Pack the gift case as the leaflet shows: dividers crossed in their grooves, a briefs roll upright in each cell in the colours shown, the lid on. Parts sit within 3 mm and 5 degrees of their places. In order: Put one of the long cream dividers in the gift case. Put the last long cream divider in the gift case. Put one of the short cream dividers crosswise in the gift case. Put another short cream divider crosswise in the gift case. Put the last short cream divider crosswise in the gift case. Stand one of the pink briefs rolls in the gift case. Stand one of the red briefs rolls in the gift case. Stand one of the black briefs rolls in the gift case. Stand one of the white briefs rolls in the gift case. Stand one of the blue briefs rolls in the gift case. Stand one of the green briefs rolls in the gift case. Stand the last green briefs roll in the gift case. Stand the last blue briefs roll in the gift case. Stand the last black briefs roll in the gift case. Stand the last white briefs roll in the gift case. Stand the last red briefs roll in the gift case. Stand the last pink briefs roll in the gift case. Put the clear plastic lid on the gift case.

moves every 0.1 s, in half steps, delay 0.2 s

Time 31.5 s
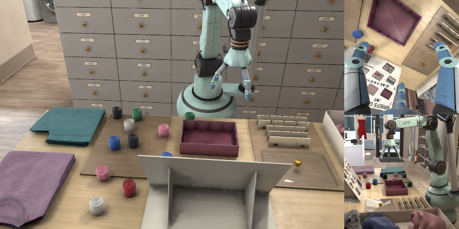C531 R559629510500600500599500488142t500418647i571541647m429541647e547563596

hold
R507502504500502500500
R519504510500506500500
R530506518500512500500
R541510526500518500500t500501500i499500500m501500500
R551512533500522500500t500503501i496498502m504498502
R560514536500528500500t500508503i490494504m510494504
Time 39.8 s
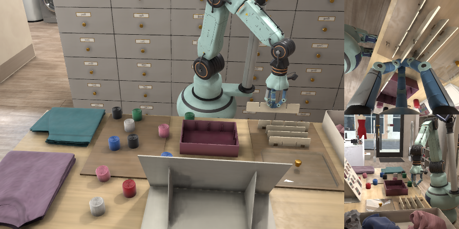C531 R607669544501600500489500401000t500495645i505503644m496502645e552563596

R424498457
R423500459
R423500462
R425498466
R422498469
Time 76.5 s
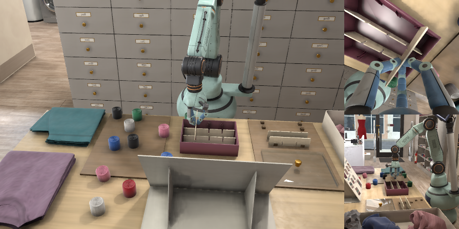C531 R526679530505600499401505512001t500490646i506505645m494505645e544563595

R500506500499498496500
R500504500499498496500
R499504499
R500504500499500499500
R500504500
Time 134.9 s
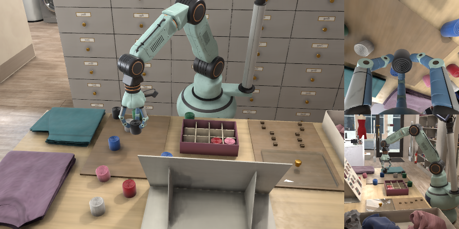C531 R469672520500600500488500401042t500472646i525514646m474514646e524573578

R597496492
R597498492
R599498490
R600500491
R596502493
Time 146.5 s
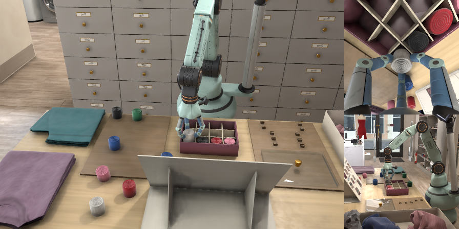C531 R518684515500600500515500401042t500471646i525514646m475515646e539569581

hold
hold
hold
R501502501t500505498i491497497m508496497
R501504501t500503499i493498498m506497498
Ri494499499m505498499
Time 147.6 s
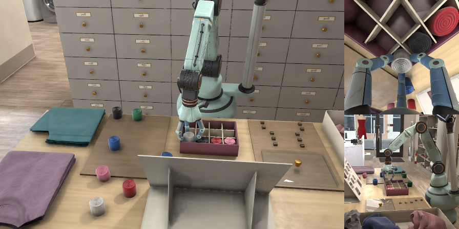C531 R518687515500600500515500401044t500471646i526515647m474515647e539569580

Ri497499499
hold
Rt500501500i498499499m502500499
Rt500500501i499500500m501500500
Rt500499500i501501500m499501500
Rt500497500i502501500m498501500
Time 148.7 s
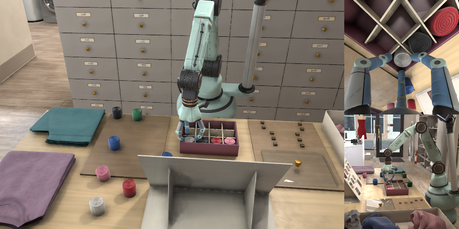C531 R518687515500600500515500401048t500468646i528516647m473515646e539569580

R500498500t500504499i493496498m507496498
R501496499t500508498i489493496m511494496
R503496497t500505499i493496498m507496498
R503498497t500501501i500500502m500500502
R503502497t500508502i496497503m504498503
Rm500500502
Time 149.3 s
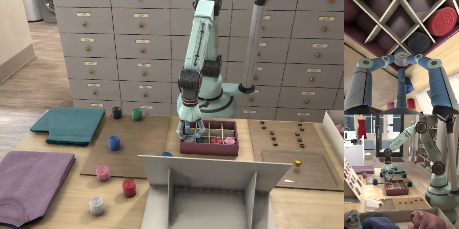C531 R519686515500600500515500401031t500474645i520511644m481511644e539569580

Rt500504501i497498501m503498501
Rt500501499i498499499m502499499
Rt500504498i494497497m507496497
Rt500501500i499500500m501500500
Rt500503499i496498499m503498499
R501502501t500505498i494497497m505497497
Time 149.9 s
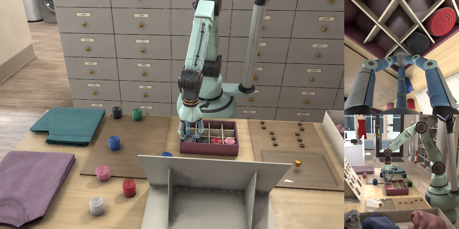C531 R519686515500600500515500401018t500482646i514508645m485508645e539569580

R501504501t500508497i490494495m509495495
R500504500
R499504499t500495502i506503503m494504503
Rt500494503m493504505
R500504500i508505504
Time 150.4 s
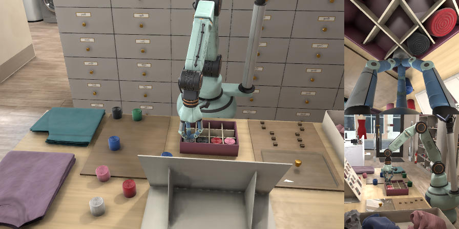C531 R519687515500600500515500401004t500488644i507504642m492505642e539569579

hold
R500504500
R500504500
R500500500
hold
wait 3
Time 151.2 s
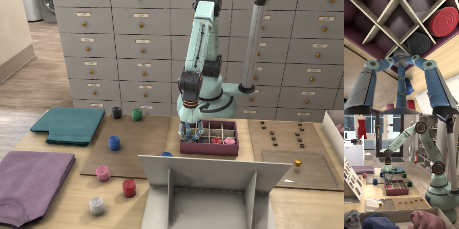C531 R519688515500600500515500401018t500483646i515509646m486509646e539570579

hold
R500502500
hold
R499502501m499501500
hold
R497502503
R497502503m499500501
R497502503t500499501
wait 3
R499498501
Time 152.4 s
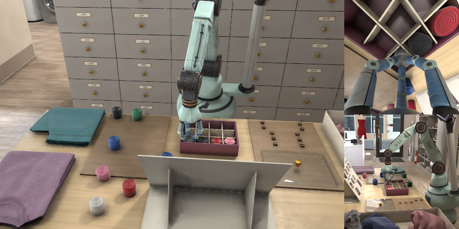C531 R518688515500600500515500401019t500483647i515509646m485509647e539569579

R499492501t500498500i501501500m498500500
R500490500
R500492500501500501500t500495499i505503500m496503499
R500494500501502504500t500494500i506503500m495503500
R497494500503502506500
R494494500503502506500t500487500i512507500m488507500
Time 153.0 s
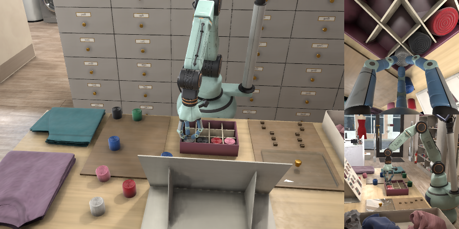C531 R518686516498600500515501401027t500478646i519511646m482511646e539569580

R492494500503502508500t500495500i505503500m495503500
R490496502503502508500t500485500i513508500m486508500
R492500503503502508500t500496500i504502500m495503500
R492502503504502507500t500485500i513508500m486508500
R492502503503502506500t500488500i511506500m489506500
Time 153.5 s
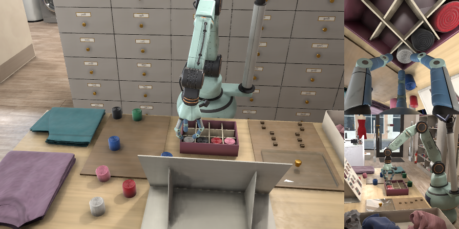C531 R516685516492600503513504401053t500465647i530517647m470517647e540569580

R494506500
R500510500
R500508500
R500506500
R500504500
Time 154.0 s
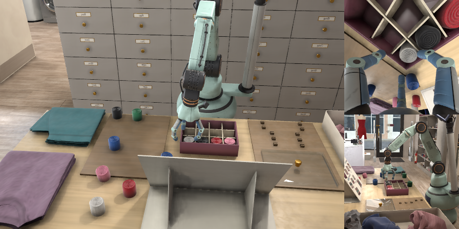C531 R515686516489599505512506401080t500452647i541524647m458524647e539570579

hold
R500502500
hold
R500500500
hold
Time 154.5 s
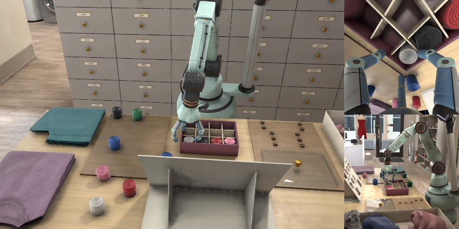C531 R515687516489599505512506401080t500452647i542524647m458524647e539570578

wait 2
R499500501
R496500501
R494500503
hold
R497500503
hold
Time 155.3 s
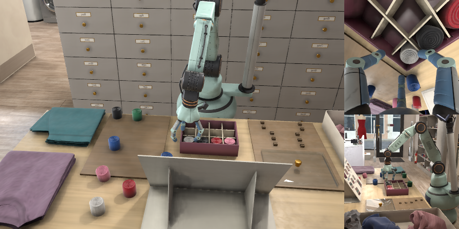C531 R514687517489599505512506401080t500452647i542524647m458524647e539570579

R497500500
R497500500
hold
hold
hold
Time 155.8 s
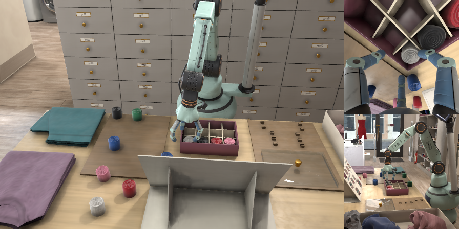C531 R513687517489599505512506401081t500452647i542524646m458524647e539570579

R499502501
hold
R497500503
R497502503
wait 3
R503494500
R508486500
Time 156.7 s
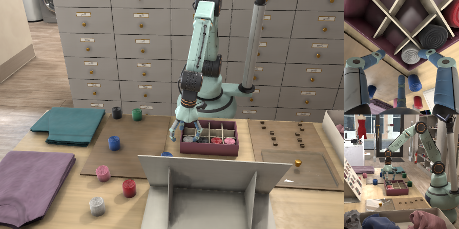C531 R513687518489599505512506401081t500452647i542525646m458524647e539570579

R520484497
R532488495
R541494492
R541498492
R538500492
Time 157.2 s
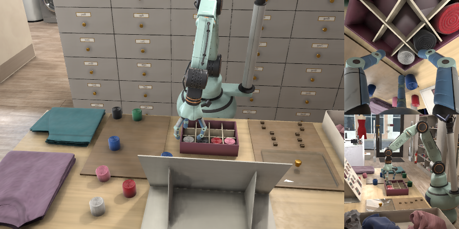C531 R519684517489599505512506401081t500452647i542524646m458524647e541568581

R534502494
R527504495
R518504495
R510508498
R503510500
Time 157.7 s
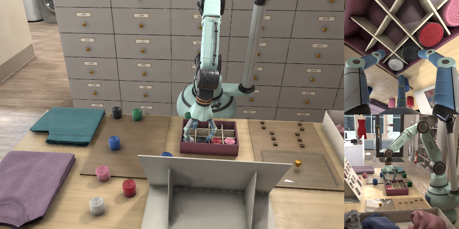C531 R528685515489599505512506401081t500452647i542524646m458524647e543569580

R500510500
R500508500
R500506500
hold
R499500501
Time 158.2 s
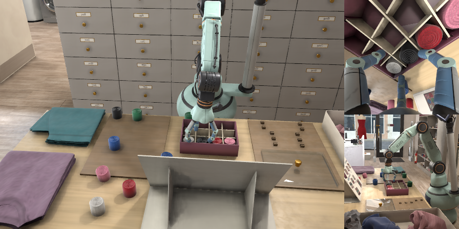C531 R528687515489599505512506401081t500452647i542524646m458524647e543569579

R499500504
R499500504
R497502503
R497502503
R496502504
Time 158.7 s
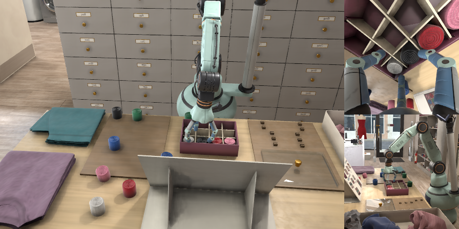C531 R528687516489599505512506401081t500452647i542524646m458524647e543569579

hold
R497502503
R497502503
hold
Rm499500500
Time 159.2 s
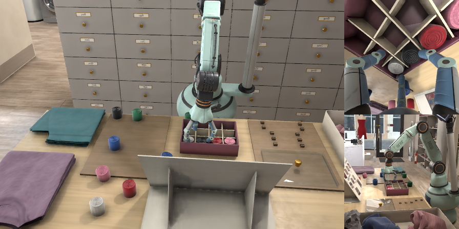C531 R527687516489599504512506401081t500452647i543525646m458525647e543569579

hold
hold
R500492500
R501482499
R511476497
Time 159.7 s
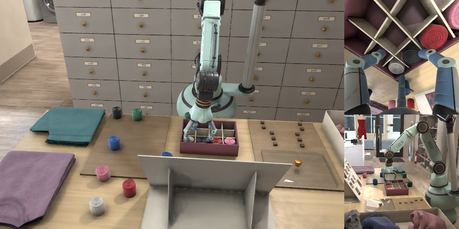C531 R527687516489599505512506401082t500452647i542524646m458524647e543569580

R525478494499498499500
R541486490496492496500
R555494486491488494500
R562500485489484492500
R562500485487482487500
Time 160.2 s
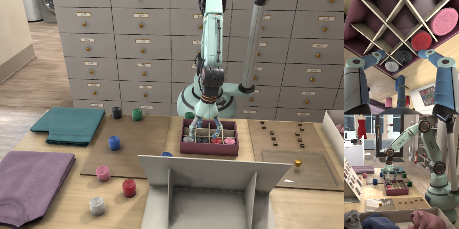C531 R536682514491600501517502401081t500452647i542524646m458524647e545567583

R559500485487482487500
R556500485489482489500
R554502485491484489500
R549502487493488490500
R542504488494494494500
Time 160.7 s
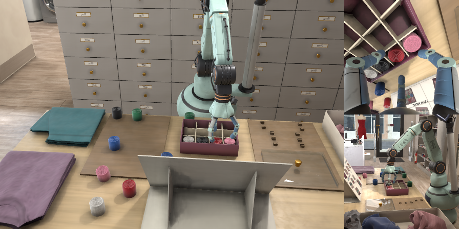C531 R552682510502599490533490406081t500452647i542524646m458524647e547566585

R535506490497496497500
R527508493
R517510497
R507512498
R503512500
